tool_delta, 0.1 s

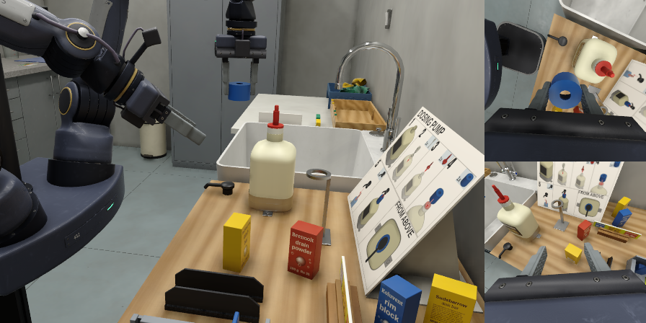R -82 185 665, 75 61 26, 32 0 -95, 66. L -2 155 929, 0 100 0, 99 0 10, 50. Base. Camera 454, 1 34 94, 100 -3 0

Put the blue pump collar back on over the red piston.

R500500500 L503515497499500481490 B500500500
